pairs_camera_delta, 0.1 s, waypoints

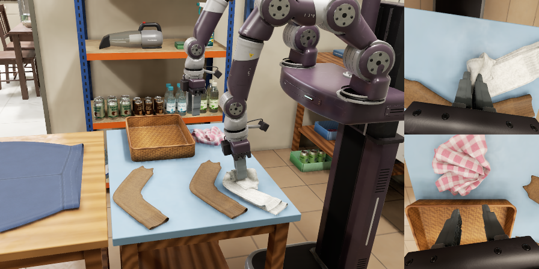R -33 -88 1373, -3 92 40, 42 37 -83, 39. L 117 116 1138, 15 89 43, 19 40 -89, 9. Base. Camera 1398, 3 -92 -40

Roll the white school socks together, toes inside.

R: position x=+0 y=+0 z=+0 rotation rx=+0.0 ry=+0.7 rz=+0.1 grip=+1 | L: position x=+9 y=-7 z=-27 rotation rx=+15.0 ry=-16.5 rz=+1.0 grip=-4 | base forward=+0 left=+1 turn_left=+0.0
